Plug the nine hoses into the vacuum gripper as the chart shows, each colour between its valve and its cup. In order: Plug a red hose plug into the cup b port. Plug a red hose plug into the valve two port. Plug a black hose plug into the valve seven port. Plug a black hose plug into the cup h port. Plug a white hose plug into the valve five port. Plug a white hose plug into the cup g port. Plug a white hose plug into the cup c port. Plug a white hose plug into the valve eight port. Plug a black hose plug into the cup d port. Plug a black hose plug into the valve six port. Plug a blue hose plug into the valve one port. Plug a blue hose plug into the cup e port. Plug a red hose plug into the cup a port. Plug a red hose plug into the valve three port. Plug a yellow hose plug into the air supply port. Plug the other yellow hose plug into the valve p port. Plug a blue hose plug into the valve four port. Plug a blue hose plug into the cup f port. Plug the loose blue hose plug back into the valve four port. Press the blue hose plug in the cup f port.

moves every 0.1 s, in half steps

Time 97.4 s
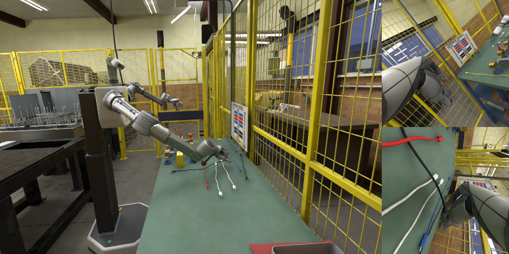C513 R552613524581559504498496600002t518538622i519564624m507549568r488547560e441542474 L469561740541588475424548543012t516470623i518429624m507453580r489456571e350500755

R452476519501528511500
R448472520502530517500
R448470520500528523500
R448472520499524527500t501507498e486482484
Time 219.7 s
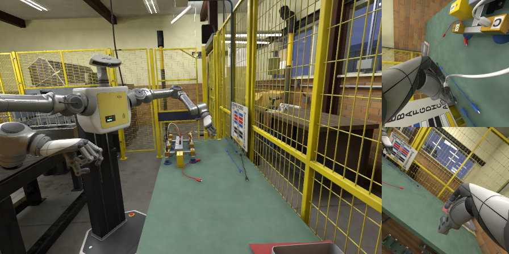C513 R416561394547588509586452516012t516530622i518571624m507547580r489543571e298504420 L538589587556583496520491598002t518463622i519437624m507451568r489453560e466512677

L463434491518492536500t501487495i502513493
L459440492517496537500t501486495
L457446491515500537500t501486495
L453450488513502536500t501487495
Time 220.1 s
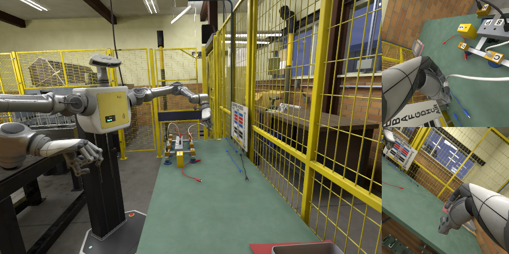C513 R417561394547588509586452516012t516530622i518571624m507547580r489543571e298504420 L529577585534594508520485597002t518462622i519438624m507451568r489453560e468506673

L452454488513504536500t501487495
L447460489513506538500t501487495
L445466488513510538500t501487495
L443470490511512536500t501487495
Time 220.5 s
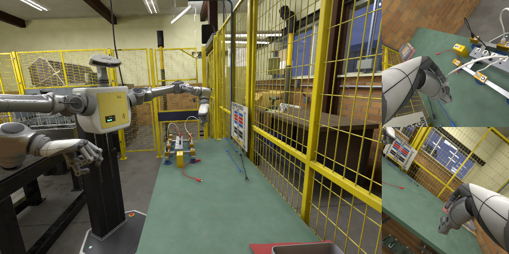C513 R417561394547588509586452516012t516530622i518571624m507547580r489543571e298504420 L517569583509598516529482594002t518462622i519438624m507451568r489453560e472504668

L437476490511514536500t501487495
L432480491510514535500t501487496
L431484488508516535500t501487496
L431488487508518535500t501487495e522508469
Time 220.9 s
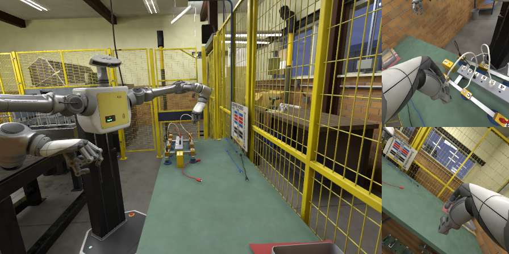C513 R417561394547588509586452516012t516530622i518571624m507547580r489543571e298504420 L502565581488596523543484589001t518462622i519438624m507451568r489453560e476505664

L431492487508520535500t501487495e526506461
L429496486508522535500t501487495e526514461
L429506486506522534500t501487495
L431522487504522532500t501487495
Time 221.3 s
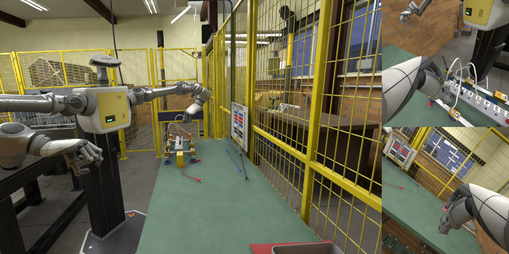C513 R417561394547588509586452516012t516530622i518571624m507547580r489543571e298504420 L489564579472591531558491581001t518462622i519438624m507451568r489453560e480507658

L439544489503522528500t501487495
L455574491502518523500t501487495
L473596493502512517500t501490497i502510496m500500499
L484604496499506510500t500492497i501508497e511562472
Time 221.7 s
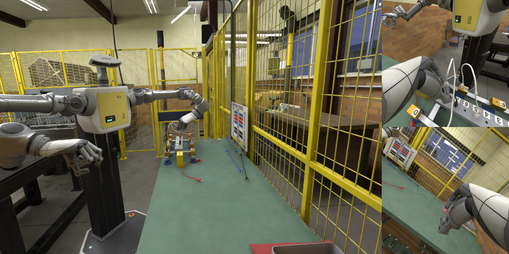C513 R416561394547588509586452516012t516530622i518571624m507547580r489543571e298504420 L477578577460583538570501571002t518462622i519438624m507451568r489453560e484518651

L490598499499504504500t501491497i502509496e508550475
L493580502t501489496i502512494
L497556503t501488496i503513494
L499526504t501486495i503514493
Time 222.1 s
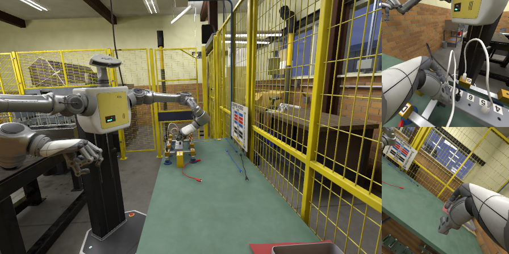C513 R417561394547588509586452516012t516530622i518571624m507547580r489543571e298504420 L476595577458582539571503570002t518462622i519438624m507451567r489453560e485527648

Lt501488496i502513494
Lt500492498i500509496
Lt500494498i500507497
Lt500494498
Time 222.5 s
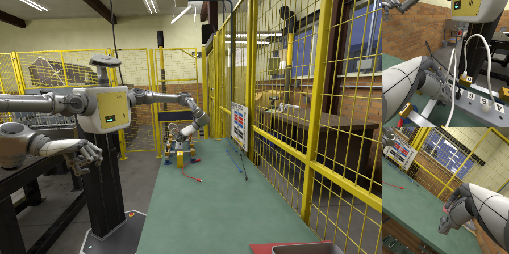C513 R416561394547588509586452516012t516530622i518571624m507547580r489543571e298504420 L475596577459582539571503570002t517463622i519438624m507451567r489453560e485528648

Lt500494498
L500502502t500493498
L498506501502498500500
L497512503504498501500
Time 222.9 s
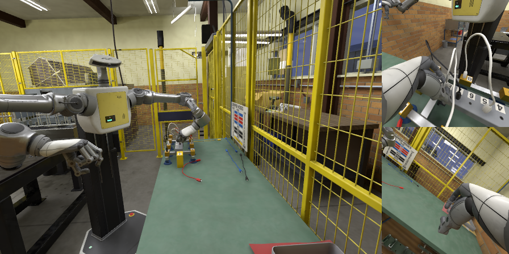C513 R416561394547588509586452516012t516530622i518571624m507547580r489543571e298504420 L475597577458582539571502571002t517463622i519438624m507451567r489453560e485528648

L497514503
L499514504
L500510502
L500508502
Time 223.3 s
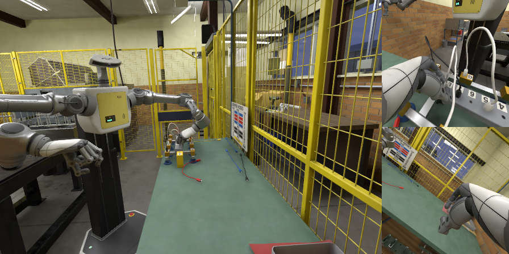C513 R417561394547588509586452516012t516530622i518571624m507547580r489543571e298504420 L475600577458582540571502571002t517463622i519438624m507451567r489453560e485530647

L498508501
L498508501t500493498
Lt500492497i502508496
Lt500491497i502509495
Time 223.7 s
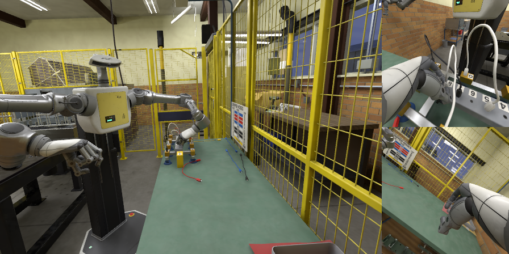C513 R416561394547588509586452516012t516530622i518571624m507547580r489543571e298504420 L475601577458582540571502571002t517463622i519438624m507451567r489453560e485530647

Lt500489497i502511495
Lt501488496i502511494
Lt500486496i502513494
Lt501481493i503517491m500500501
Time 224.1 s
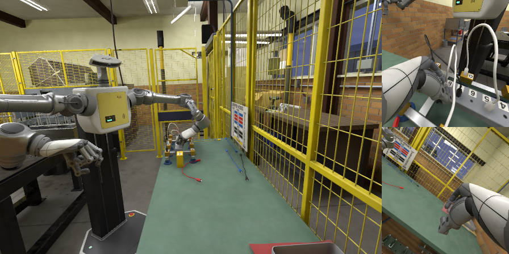C513 R417561394547588509586452516012t516530622i518571624m507547580r489543571e298504420 L475601577458582540571502571002t517463622i519438623m507451567r489453560e485530647

L497504503t502478491i504520488
L499508504t501477491i504520488
L498512501t502478491
L498514501t501478491
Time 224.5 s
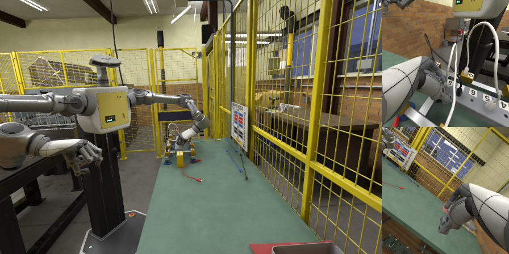C513 R416561394547588509586452516012t516530622i518571624m507547580r489543571e298504420 L475602577458582540570502571001t518463622i520439623m507451568r489453560e485531647

L497514503t502478491
L497514503t501478491
Lt501478491
Lt501478491
Lt501478491
Lt501478491
L497506503t501486496i502512494
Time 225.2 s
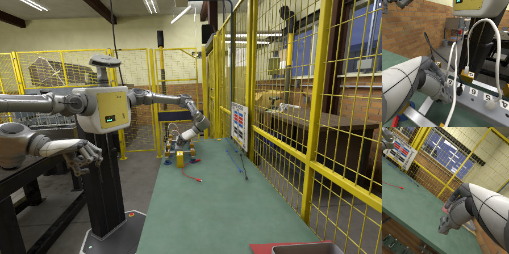C513 R416561394547588509586452516012t516530622i518571624m507547580r489543571e298504420 L475603577458582540571502571002t518463621i520439623m507451568r489453560e485532646

L497502503t500498499i500502499
L497500503t500501500i500499500
L497498503
L500492500t500501500
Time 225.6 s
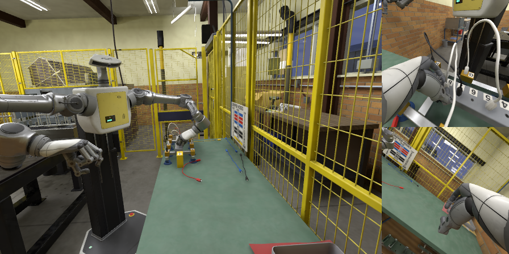C513 R417561394547588509586452516012t516530622i518571624m507547580r489543571e298504420 L475602577458582540571502571004t517465622i520437623m507451568r489453560e485531647

L508480492t500501500i500499500
L516468486t499504500i499496500
L519462484t499505500i499492500m500501505r500502504
L516464486t500502500i499496500m500501506r500501505
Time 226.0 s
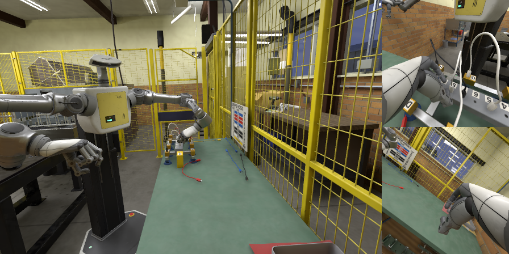C513 R416561394547588509586452516012t516530622i518571624m507547580r489543571e298504420 L479596574458582540571502571011t517469622i519431623m507452571r489455562e486530645

L513468489t499504500i499495500m499500506r500501506
L513472489t499507500i499493500m499500506r500501506
L513474491t498510500i498490500m500501506r500501505
L511474490t498511502i498490500r500501504e509484482
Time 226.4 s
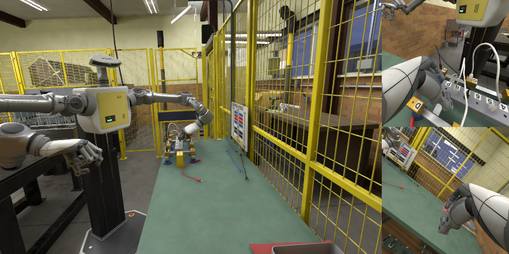C513 R417561394547588509586452516012t516530622i518571624m507547580r489543571e298504420 L482590571458582540571502571023t515477622i517422623m507453579r489456570e487528642

L511474490t498511506i499490504m500500502e509484482
L513472491t497512508i500492506
L515468489t497513509i500493508
L516462486t498506506i500492507
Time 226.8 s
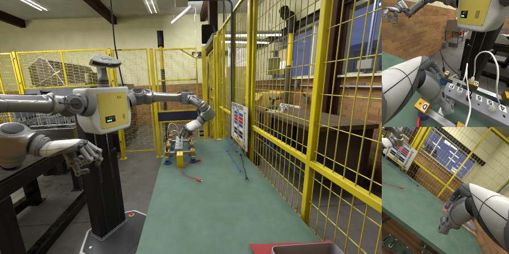C513 R417561394547588509586452516012t516530622i518571624m507547580r489543571e298504421 L485584568458582539571502571046t512493632i516410632m507453580r489456571e489524640

L520456480t500502502
L522446479t500501500i500498502
L524430477t500501500
L521416481t501495496i500503497
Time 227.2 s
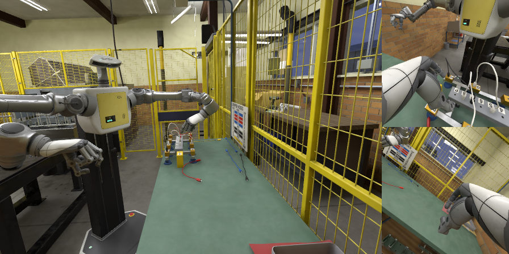C513 R417561394547588509586452516012t516530622i518571624m507547580r489543571e298504421 L490571563458582539571502571048t511494633i516407635m507453580r489456571e490520635

L513410489t503489491i500507493e507460481
L503422497t503488490i500509491e505464489
L500456502t502489493i500509492e502476492
Lt502492497i501509496e499494496
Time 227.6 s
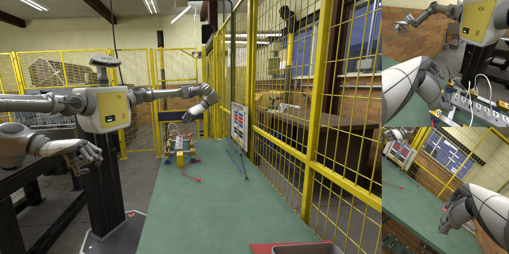C513 R416561394547588509586452516012t516530622i518571624m507547580r489543571e298504420 L491559562458582539571502571026t515478623i516419624m507453580r489456571e491513633

Lt501494499i501509499
Li501505500
Lt501498500i501505500
Lt500497500i500504500
